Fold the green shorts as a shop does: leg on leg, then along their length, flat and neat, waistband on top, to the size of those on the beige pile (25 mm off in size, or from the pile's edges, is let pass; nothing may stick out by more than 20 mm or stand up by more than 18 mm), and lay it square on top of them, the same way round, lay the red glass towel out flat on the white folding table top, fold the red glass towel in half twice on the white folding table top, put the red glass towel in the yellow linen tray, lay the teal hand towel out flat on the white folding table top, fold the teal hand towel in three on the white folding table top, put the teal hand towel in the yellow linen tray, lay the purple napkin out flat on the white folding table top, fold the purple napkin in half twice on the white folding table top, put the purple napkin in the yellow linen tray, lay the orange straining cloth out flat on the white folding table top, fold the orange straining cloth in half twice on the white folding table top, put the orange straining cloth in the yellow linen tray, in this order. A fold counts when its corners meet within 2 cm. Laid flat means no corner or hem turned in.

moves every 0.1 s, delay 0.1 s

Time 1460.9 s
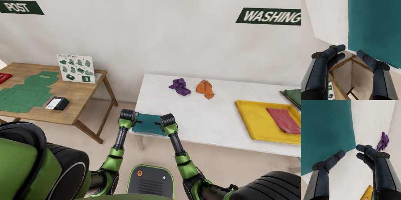C551 R527694349510572569510430571027t500477646i512521647m488522647e551656244 L468693358517572567482569430027t500523646i512478647m488478647e444656250 E508552

R495499478m500502499 L500499478502500500500
R495500478502500500500t500498499i500503499m500502499 L500499478503500500500t500502500i500498500m500498500
R495500478502500500500 L501499478i500498500
R495499479503500500500t500497500m500502500 L501499478503500499500t500502500i500497500m500498500
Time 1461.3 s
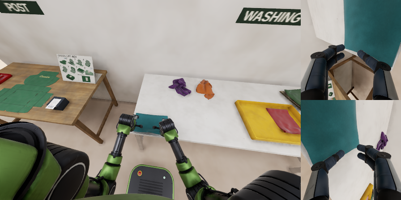C551 R525694342510570571510428569031t500476646i512524647m488524646e554656237 L468693351517570569482571432031t500525646i512477647m488476647e442656242 E508552

R495499479t500498500i500502500 L500499478i500498500
R495500480502500499500t500498500m500502500 L500500479502500499500t500502500i500498500m500498500
R496500483502500499500 L500500482502500499500
R496500487 L500499486
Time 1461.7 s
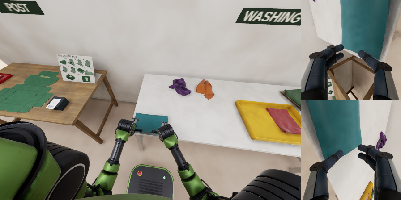C551 R525690335510568573509426567035t500473645i512525646m488525646e560653231 L470690343517568571484573434035t500527646i512474647m488475647e442651233 E508552

L500499491
hold
hold
hold
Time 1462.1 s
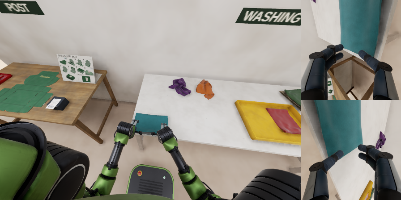C551 R524690333510567574509426566036t500473645i512526646m488526646e562653229 L470690340517567572484574434036t500528646i512474647m488474647e441650229 E508552

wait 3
R500500499
hold
hold
R499500496501500500500t500499500i500502500m500501500 L500500496501500500500t500501500i500499500m500499500
R499501493502500500500t500496500i500504500m500504500 L499501492502500500500t500503500i500497500m500496500
R498503487503500500500 L499504487503499500500i500496500
R497505484504500500500t500496500i500504500m500504500 L498506483504499499500t500503500
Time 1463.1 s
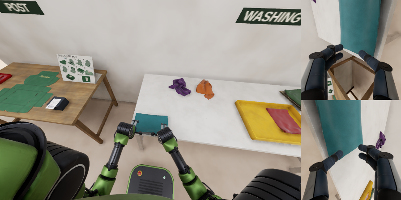C551 R522694332511566574510425566038t500472645i512527646m488527646e559656227 L468693340518567572484574435038t500528646i512473647m488473647e437653228 E508552

R496507482505500500500t500496500i500504500m500504500 L498508482505499499500t500504500i500496500m500496500
R497509483506501499500t500496500i500505500m500504500 L498509482506499499500
R497511484506501499500t500494500i500506500m500506500 L498512484506499499500t500506500i500494500m500494500
R497513485506500499500t500496500i500504500m500504500 L498514485506499499500t500503500i500497500m500497500
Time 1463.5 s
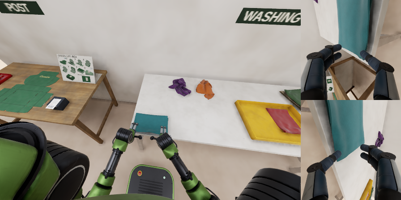C551 R523693327511562578509422561048t500467645i512532646m488532646e567651223 L469693334517563576486578439047t500532646i512469647m488469647e437647220 E508552

R498515488506500499500t500494500i500506500m500506500 L498516488506500499500t500507500i500493500m500493500
R499517490506500500500t500496500i500504500 L499517490506500499500t500503500i500497500m500497500
R499519492506500500500t500494500i500506500m500506500 L499519492506500498500t500507500i500493500m500493500
R499519494505500500500t500496500m500504500 L499518494505500498500t500503500i500497500m500497500
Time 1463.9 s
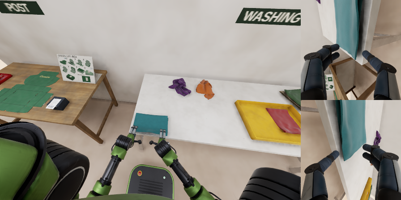C551 R522698323512556582508417555059t500461645i512537646m488537646e572650220 L469698330517557581487582445058t500538646i512463647m488463647e434643213 E508552

R500516496504500499500t500496500i500504500m500504500 L499516496504500499500t500505500i500495500m500495500
R500512498503500499500i500503500 L499512498503500499500
R500508499 L500507499502500500500
L500503499
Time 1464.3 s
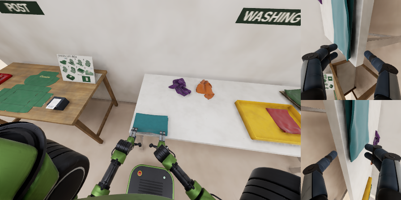C551 R522703321512551585508414551068t500457645i512542646m488542646e574650219 L468703328518552584489585449067t500543646i512459647m488459647e433642211 E508552

hold
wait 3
L500500500
L500500501
hold
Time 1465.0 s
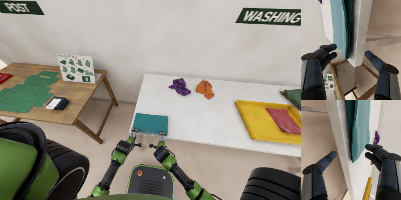C551 R522705321512551585508414550069t500456645i512543646m488542646e574650219 L468704328517551584489586450069t500544646i512458647m488458647e432642211 E508552

hold
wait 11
R501501501t500499500m500501500 L501502501t500501500i500499500m500499500
R502504503t500498500i500502500m500503500 L501504502t500502500i500497500m500497500
R502507505 L502507505
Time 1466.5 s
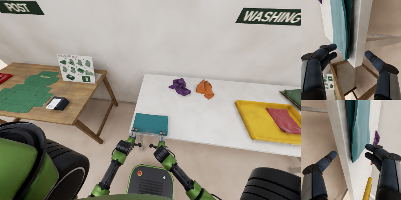C551 R522705321512551585508414550070t500456645i512543646m488543646e574650219 L468705329517551584489586450069t500544646i512458647m488458647e433642211 E508552

R502509506t500497500i500503500m500503500 L503509506t500503500i500497500m500497500
R502510506 L503510507
R502511506t500498500i500502500m500502500 L502511507500501499500t500502500i500498500m500498500
R501511505499500500500i500502500 L501512506499501499500
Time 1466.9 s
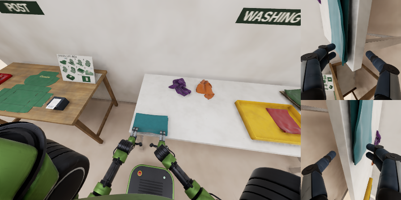C551 R523708324512551585508414550075t500453645i512545646m488545646e573650220 L469708331518551584489586450075t500547646i512455647m488455647e433643213 E508552

R501511504 L500511505499500500500
R501509503498500501500 L500510504
R501508502 L500508502499500500500
L500505501499500500500
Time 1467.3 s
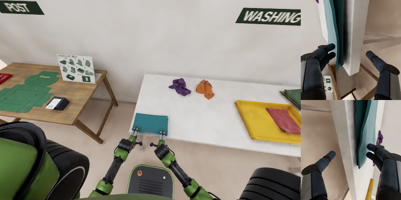C551 R523712325512552584508415552077t500453645i512547646m488546646e571650221 L469712333518552583489585449076t500547646i512454647m488454647e435645216 E508552

hold
hold
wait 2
R499501500 L500501500
R499503500500500499500 L500502500
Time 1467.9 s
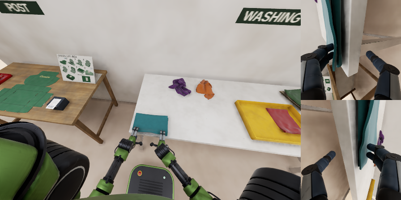C551 R523713325512553584508415552077t500453645i512547646m488546646e570651221 L469713333518553583489585448076t500547646i512454647m488454647e436645217 E508552

R499505500 L499503499
R499506498 L499503497
R498504496501500500500 L499503494
R498502493i500499500 L499501492
